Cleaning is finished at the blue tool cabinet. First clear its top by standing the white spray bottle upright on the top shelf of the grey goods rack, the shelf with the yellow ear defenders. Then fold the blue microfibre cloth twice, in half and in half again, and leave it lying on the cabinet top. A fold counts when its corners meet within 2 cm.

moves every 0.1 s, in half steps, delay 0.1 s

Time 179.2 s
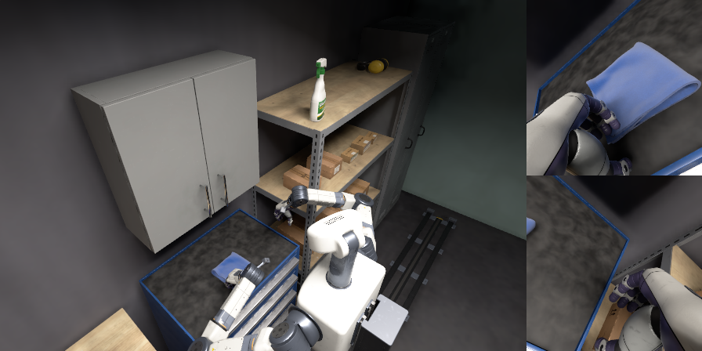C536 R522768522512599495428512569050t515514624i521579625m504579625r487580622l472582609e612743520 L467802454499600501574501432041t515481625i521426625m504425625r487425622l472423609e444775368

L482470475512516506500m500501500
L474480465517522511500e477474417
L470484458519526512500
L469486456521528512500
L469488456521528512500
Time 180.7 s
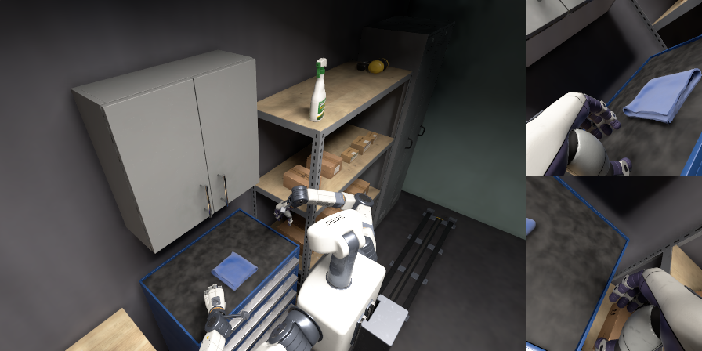C536 R522768522512599495428512569050t515514624i521579625m504579625r487580622l472582609e612743520 L449791430489588547521548415040t515481625i521426626m504426625r487425622l472423609e447747306

hold
hold
hold
hold
hold
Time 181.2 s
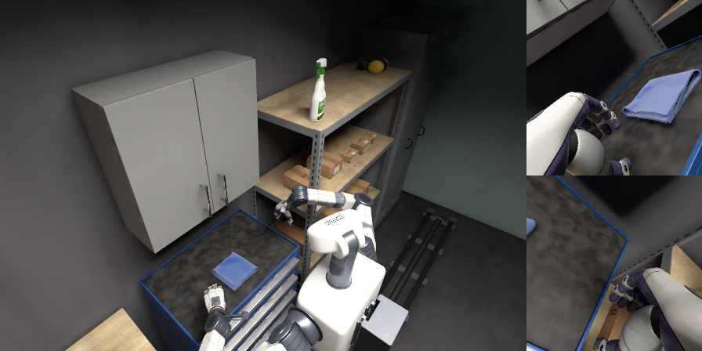C536 R522768522512599495428512569050t515514624i521579625m504579625r487580622l472582609e612743520 L449791430489588547521548415040t515481625i521426626m504426625r487425622l472423609e447747306

hold
hold
hold
hold
hold
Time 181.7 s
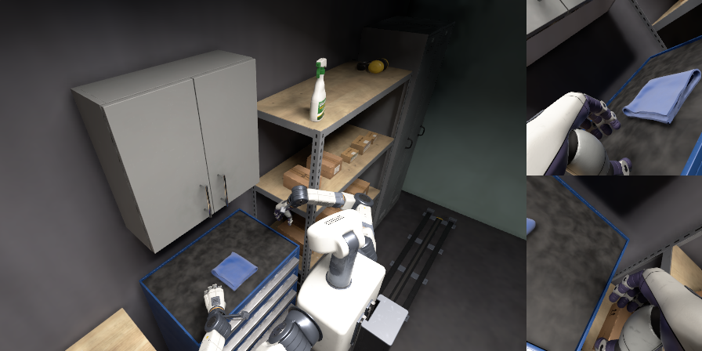C536 R522768522512599495428512569050t515514624i521579625m504579625r487580622l472582609e612743520 L449791430489588547521548415040t515481625i521426626m504426625r487425622l472423609e447747306

done
